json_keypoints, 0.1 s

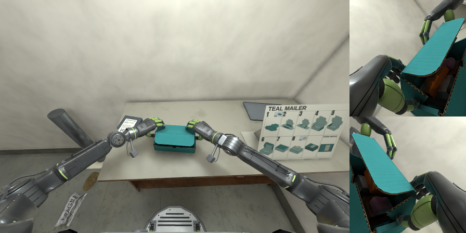R 491 -92 917, 46 36 -81, 56 59 58, 47, tips 15 17 125, 21 80 125, 4 79 125, -13 79 121, -28 81 110. L 504 87 919, 41 -45 -80, -45 66 -60, 48, tips 15 -16 124, 21 -79 125, 4 -78 125, -13 -79 121, -28 -81 109. Base. Head 0 46. Camera 103 0 1449, 70 0 -72, 0 -100 0
{"right": {"points": [436.4, -134.8, 1015.0, 472.4, -111.6, 897.9, 510.2, -71.5, 936.9], "thumb": [15.0, 16.9, 124.8], "index": [20.7, 79.7, 125.0], "middle": [4.1, 79.0, 125.4], "ring": [-12.8, 79.4, 121.2], "little": [-27.6, 81.3, 109.6]}, "left": {"points": [455.3, 140.6, 1014.6, 488.6, 109.4, 898.6, 519.2, 64.8, 939.1], "thumb": [15.2, -16.1, 124.5], "index": [20.9, -79.0, 125.2], "middle": [4.5, -78.4, 124.7], "ring": [-12.7, -79.0, 121.3], "little": [-27.7, -81.3, 109.1]}, "base": [0.0, 0.0, 0.000], "head": [0.001, 0.800]}

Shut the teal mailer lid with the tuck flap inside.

{"right": {"points": [436.6, -134.6, 1014.1, 473.0, -110.8, 897.6, 509.6, -72.0, 935.3], "thumb": [17.0, 16.9, 123.8], "index": [20.9, 77.0, 124.8]}, "left": {"points": [455.9, 140.4, 1013.0, 489.3, 108.6, 897.5, 519.1, 65.3, 936.6], "thumb": [16.2, -16.3, 124.9], "index": [20.7, -74.9, 124.9], "middle": [4.5, -77.8, 124.7]}, "base": [0.0, -0.1, 0.000], "head": [0.003, 0.800]}
